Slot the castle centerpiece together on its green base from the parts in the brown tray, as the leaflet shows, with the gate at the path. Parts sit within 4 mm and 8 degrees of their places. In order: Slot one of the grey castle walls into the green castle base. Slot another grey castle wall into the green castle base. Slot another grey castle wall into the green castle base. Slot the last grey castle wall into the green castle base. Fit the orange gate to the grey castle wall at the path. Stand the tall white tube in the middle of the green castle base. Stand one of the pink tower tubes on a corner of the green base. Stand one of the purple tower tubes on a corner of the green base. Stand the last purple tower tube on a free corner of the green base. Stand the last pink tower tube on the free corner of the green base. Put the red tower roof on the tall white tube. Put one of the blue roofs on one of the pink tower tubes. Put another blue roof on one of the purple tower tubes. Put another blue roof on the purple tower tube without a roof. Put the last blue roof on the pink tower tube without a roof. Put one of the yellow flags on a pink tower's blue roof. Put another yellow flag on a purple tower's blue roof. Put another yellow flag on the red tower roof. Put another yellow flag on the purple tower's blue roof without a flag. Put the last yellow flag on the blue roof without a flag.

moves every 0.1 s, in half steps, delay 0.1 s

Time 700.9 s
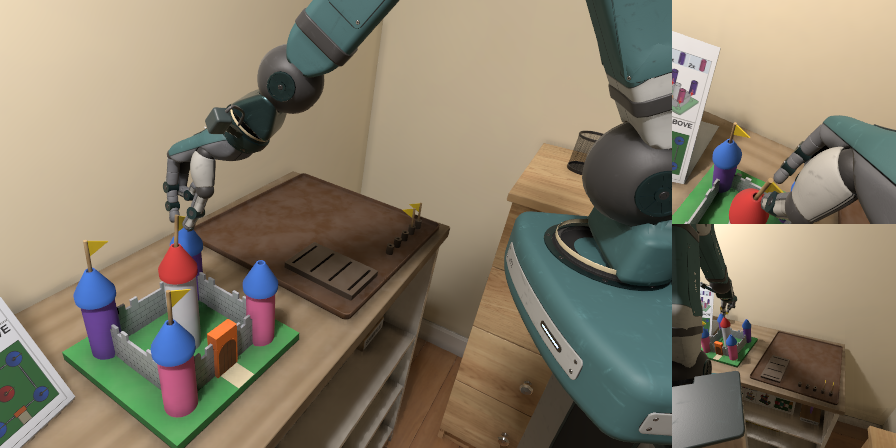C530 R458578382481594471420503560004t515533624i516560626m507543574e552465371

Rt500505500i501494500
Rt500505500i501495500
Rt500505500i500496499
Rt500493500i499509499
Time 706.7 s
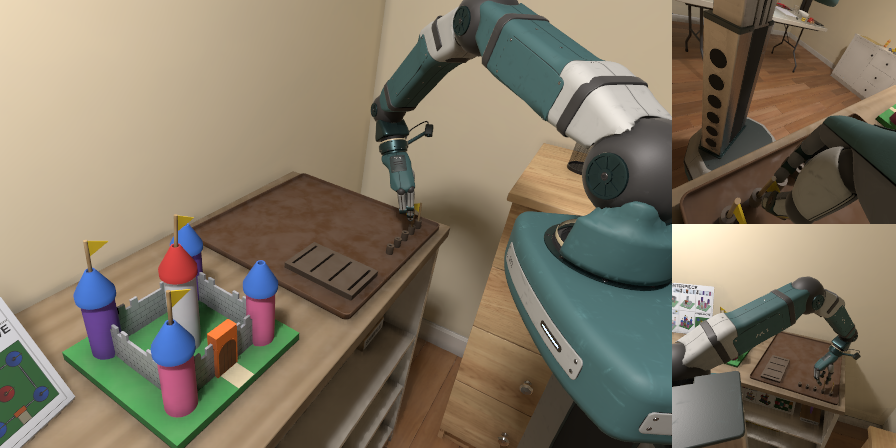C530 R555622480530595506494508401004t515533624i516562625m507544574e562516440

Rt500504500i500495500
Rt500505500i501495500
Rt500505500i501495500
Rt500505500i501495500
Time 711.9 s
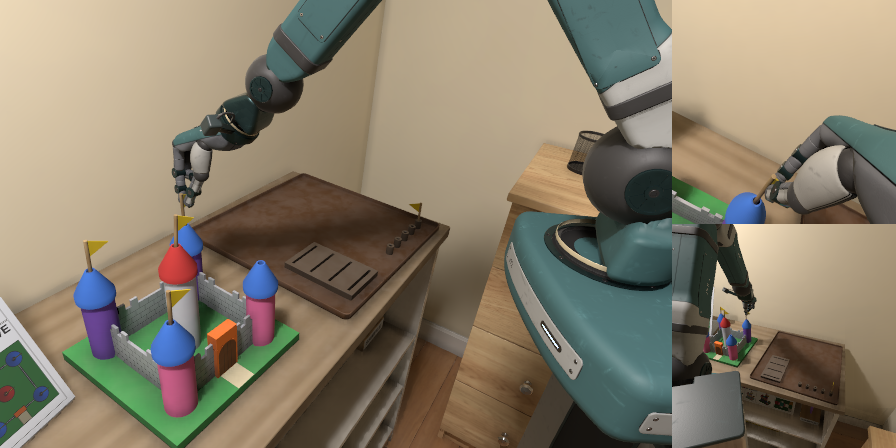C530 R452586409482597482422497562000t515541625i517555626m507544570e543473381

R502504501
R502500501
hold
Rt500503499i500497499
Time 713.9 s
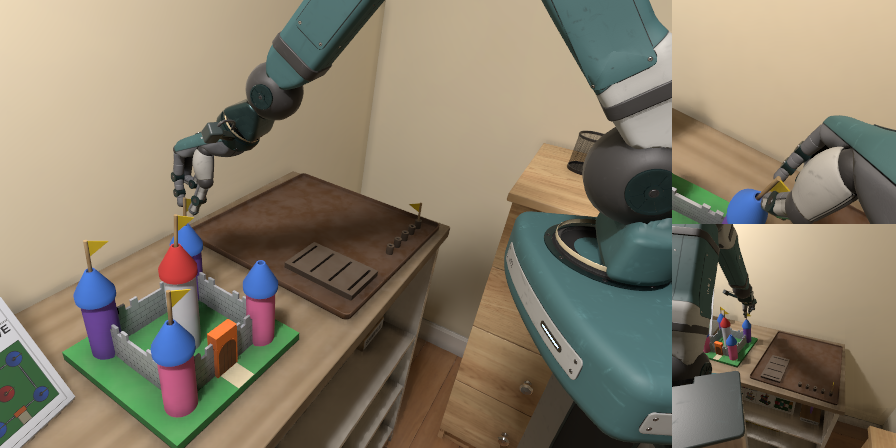C530 R452586409482597482422497562005t515532625i516562626m506543574e543473382

R520454513500506500500
R541460529497510501500
R570478551497518501500
R595498569496526503500
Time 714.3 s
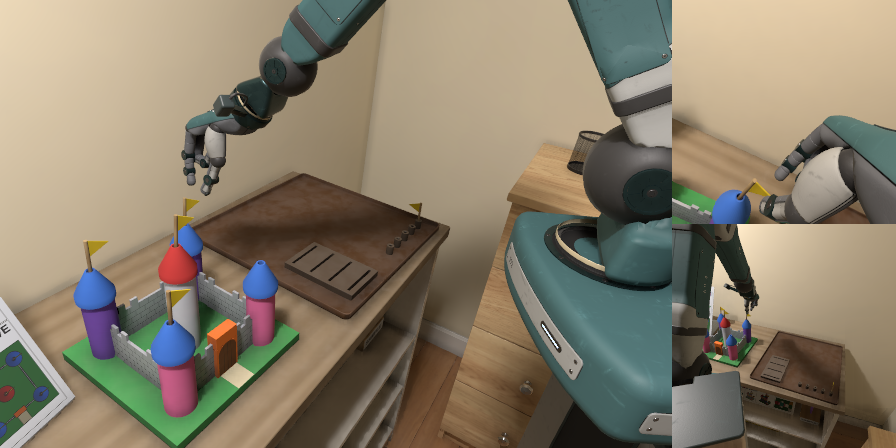C530 R460579414480596483427497568011t515528625i516565626m506544574e551468381

R608510578496530503500
R612516583496532503500
R613520585496534503500
R613522585498536504500
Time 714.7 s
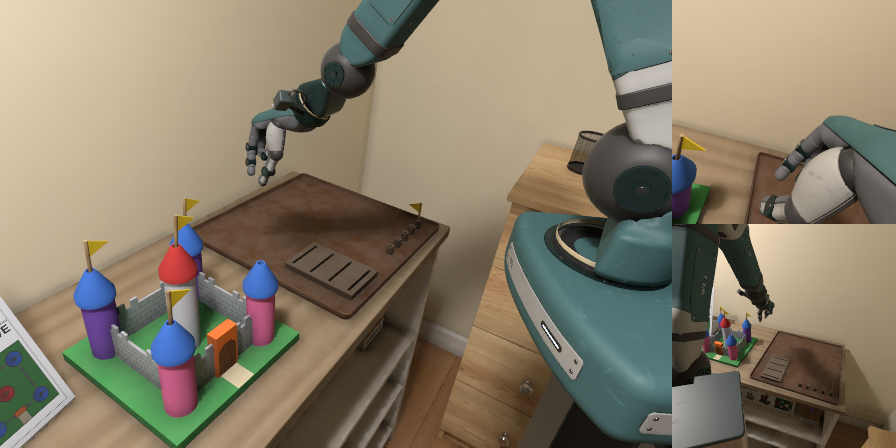C530 R479581428474595485442497581011t515528625i516565626m506544574e558465383

R616526584498536504500
R616530584498538504500
R616534584498538504500
R616536584499538502500
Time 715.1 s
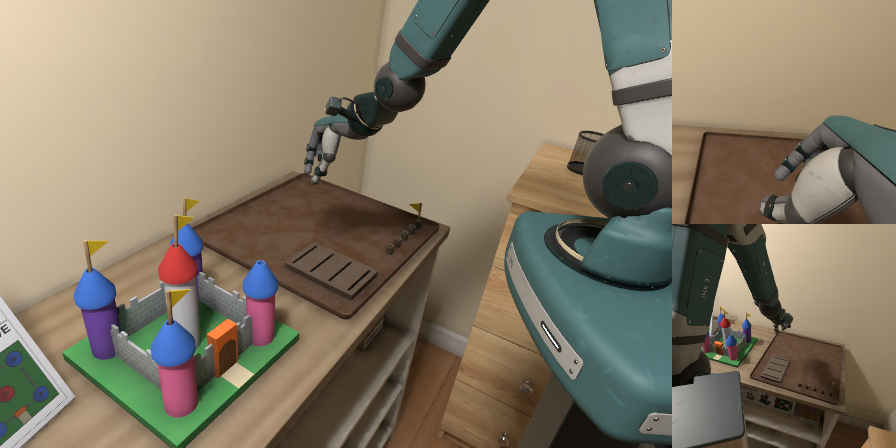C530 R505587446467594492468497595011t515528625i516565626m506544574e565464391

R616540584499538502500
R614544583499538502500
R615548582498538504500
R613550581500538504500
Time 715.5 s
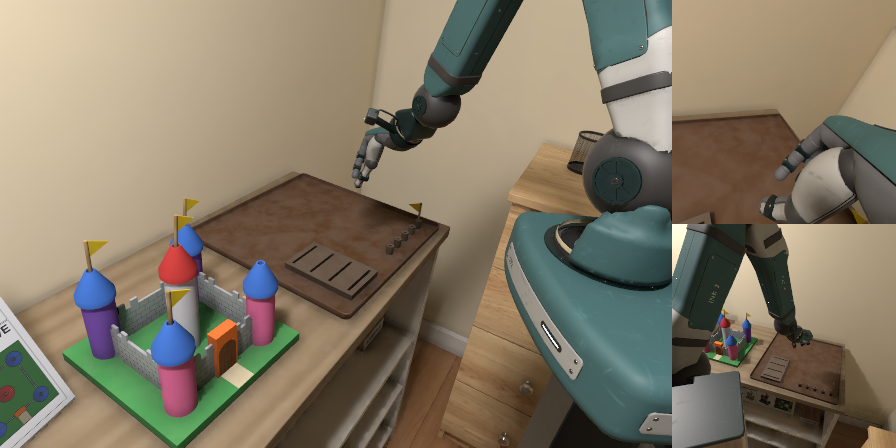C530 R524594461464593498491498600011t515528625i516565626m506544574e568467399

R612552578501536503500
R611554577501534503500
R605552572501532503500
R596548567503528504500
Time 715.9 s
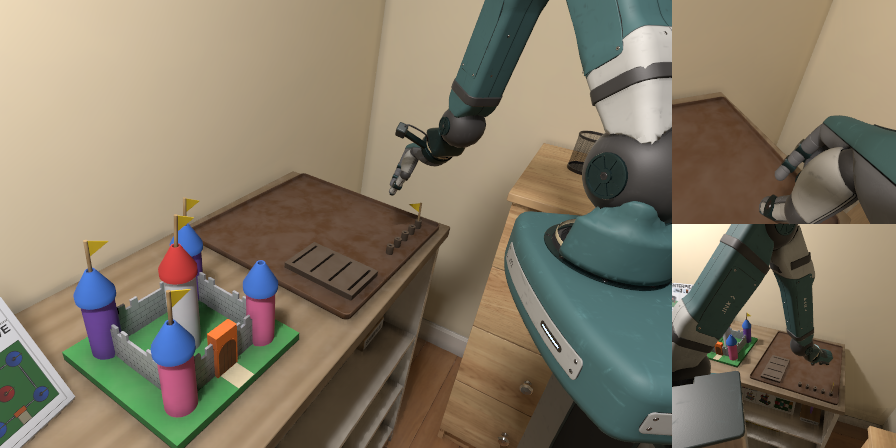C530 R548606478461592508519499598011t515528625i516565626m506544574e574476416

R584542556501524503500
R570536547501520503500
R546522529502512501500
hold
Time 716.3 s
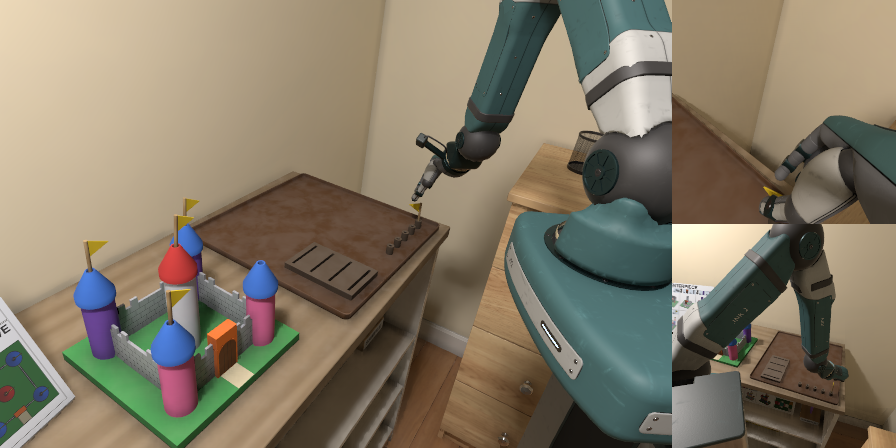C530 R561613487461591514532499595011t515528625i516565626m506544574e579483425

hold
hold
hold
hold
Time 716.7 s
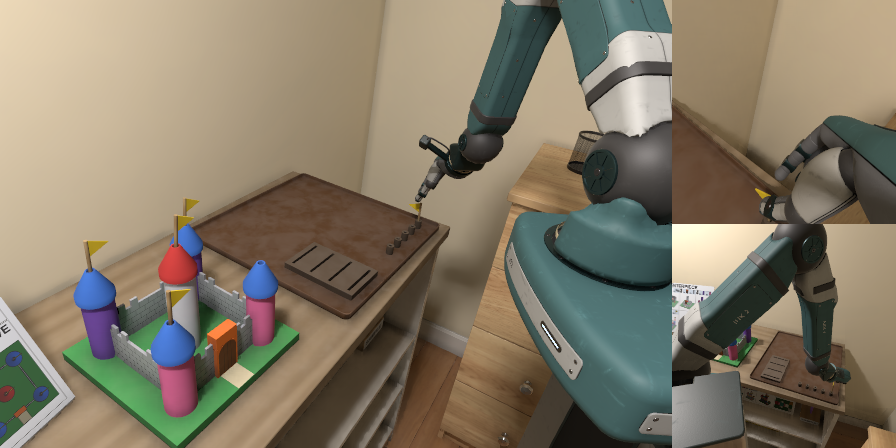C530 R562613488461591515533499595011t515528625i516565626m506544574e580483425

hold
R502500501
hold
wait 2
R498518499
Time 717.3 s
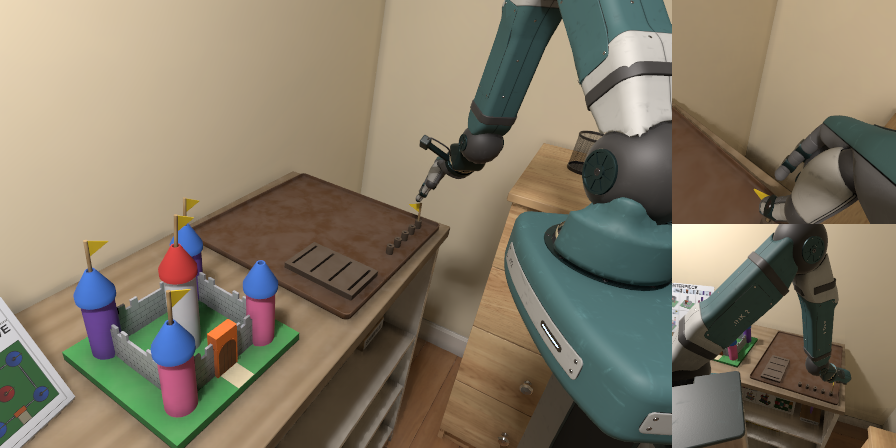C530 R562613488462591515533498595011t515528625i516565626m506544574e580483425

R497536501
R499542502
R499534502
R501522498
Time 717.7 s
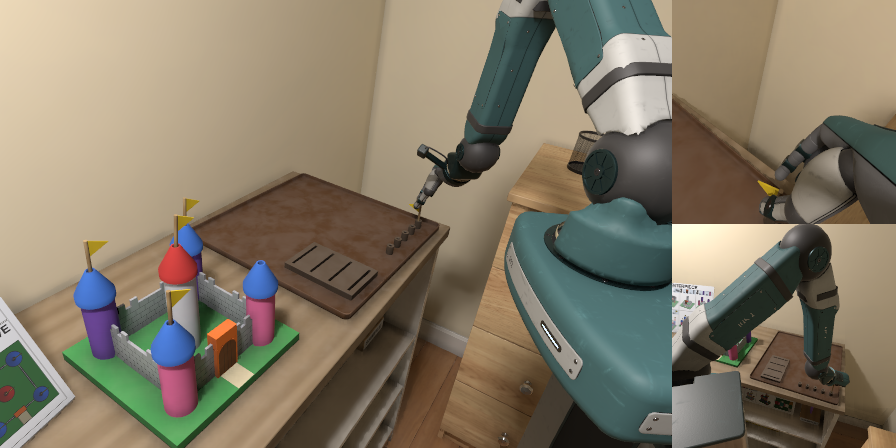C530 R561619488462591515533499595011t515528625i516565626m506544574e579488429

R500512500
hold
hold
Rt500507500i500494500
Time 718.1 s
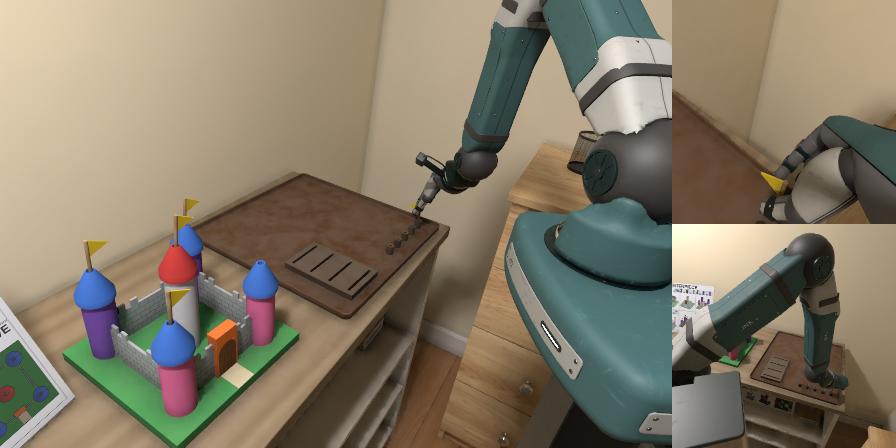C530 R561622488461591515533499595011t515528625i516565626m506544574e579491431

hold
Rt500507500i500493500
Rt500506500i500493500
Rt500505500i501493500
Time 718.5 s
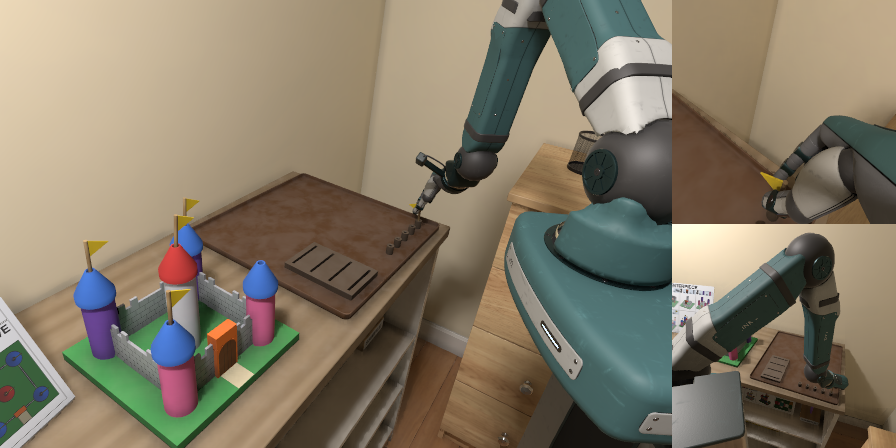C530 R561622488461591515533498595002t515535625i516559626m506544574e579491431

Rt500505499i501493499
R500498500t500504499
R501490498t500504498i501494498m500500499
R501480498m500500497
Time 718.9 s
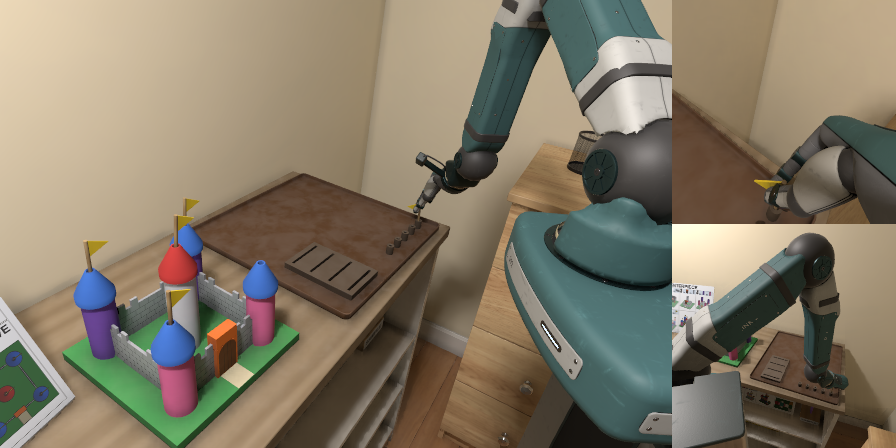C530 R561622488461591515533498595000t515539625i516553626m506544574e579491431

R500470500i501496499
R500464500m500500497
R500454500m500500498
R500450500
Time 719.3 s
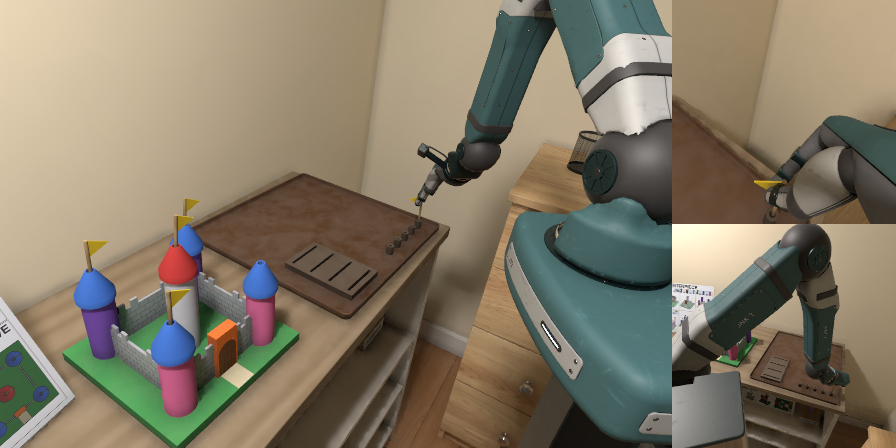C530 R562617488462591515533498595000t515539624i517553626m506544571e579486427

R500466500
hold
hold
hold
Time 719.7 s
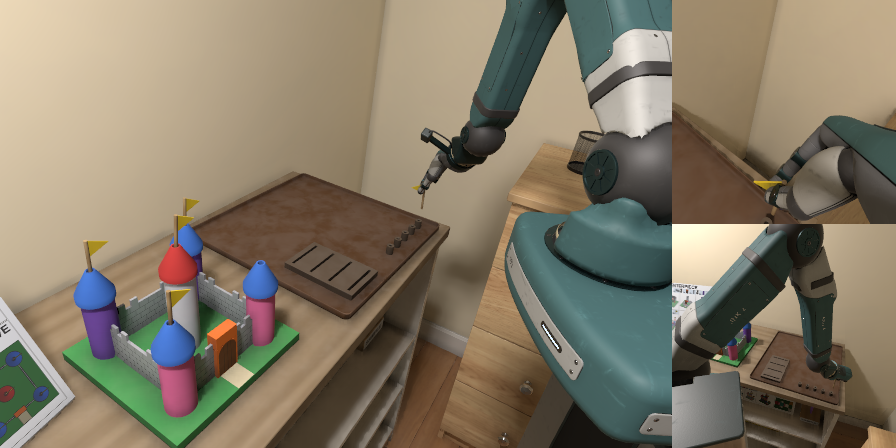C530 R562610488462591515533498595000t515539624i517552626m506544570e580481423

R478484477492478485500
R457470452483454468500
R442460435480436457500
R432458428477424454500
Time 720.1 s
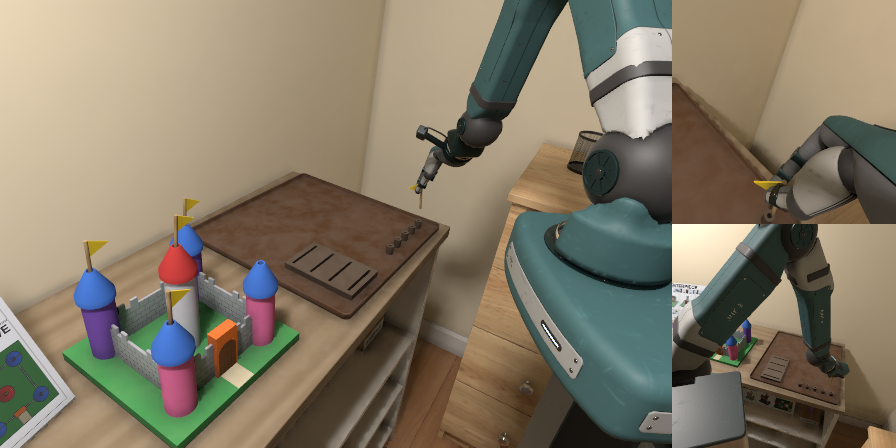C530 R558607483470595504518501598000t515539624i517552626m506544570e579477418

R426456422475414453500t501504500m500500499
R423456418474408455500
R421458415477404458500
R421460415478402461500
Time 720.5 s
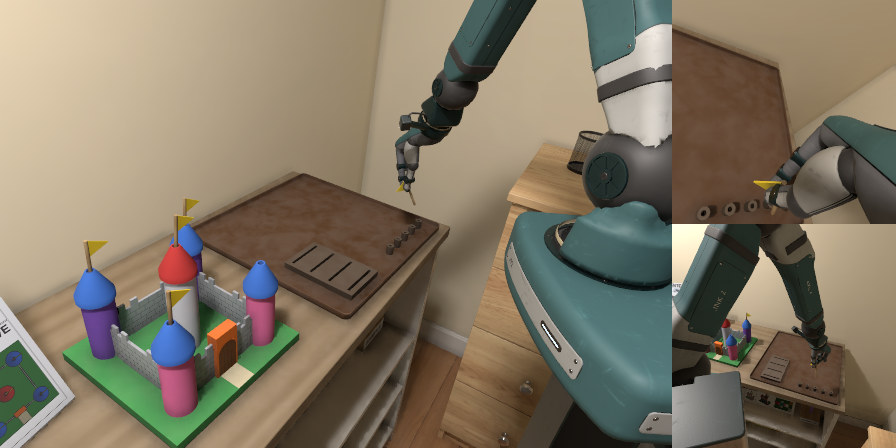C530 R544597465513597481457523587000t515539625i517553626m506544569e572468402

R424464414476402464500
R425468410477400467500
R428472410478400470500
R432474411477400472500
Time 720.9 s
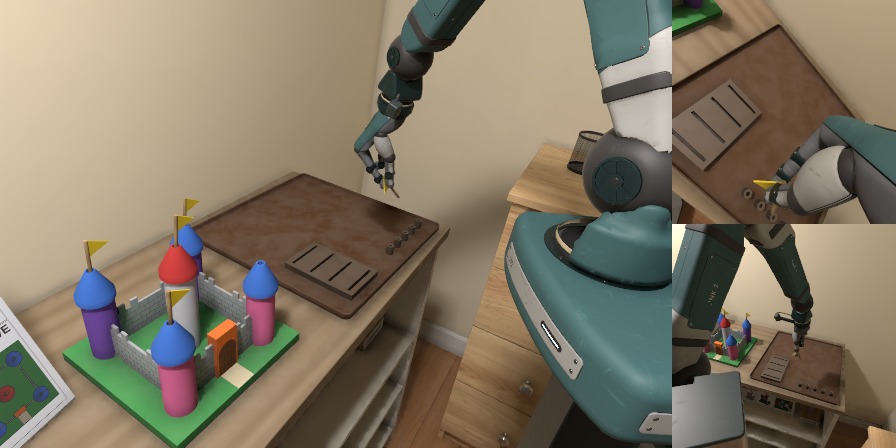C530 R531590448549587490420549535000t515539625i517553626m506544569e565467396

R433476412476398473500
R437478414475398475500
R441480414472400476500
R443482415471400478500
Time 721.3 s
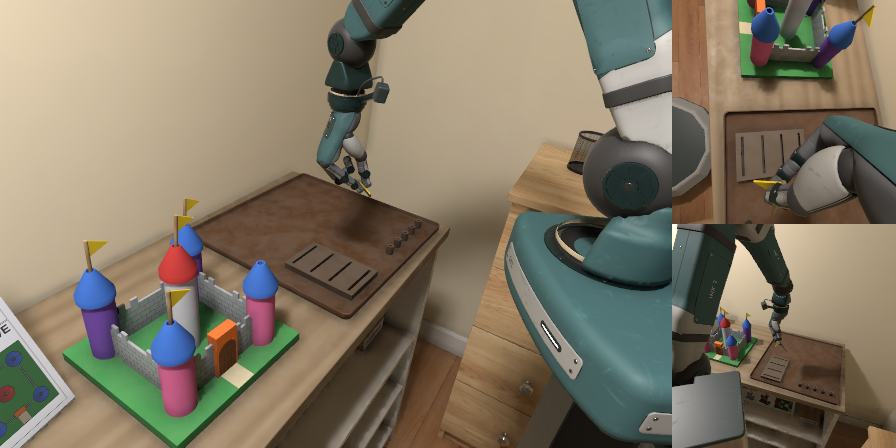C530 R518585431561577517430563467000t515539625i517553626m506544569e555469391

R444484418469400477500
R446486419467400478500
R447486422462402478500
R447488422460404477500
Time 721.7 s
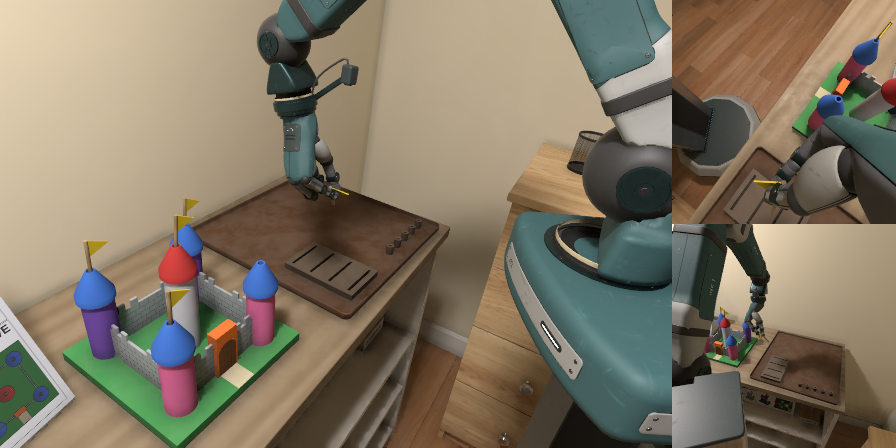C530 R507581416553575540474559424000t515539625i517553626m506544569e546472386

R445490421457406475500
R443490420454410476500
R443492424454418476500
R448494432456428476500
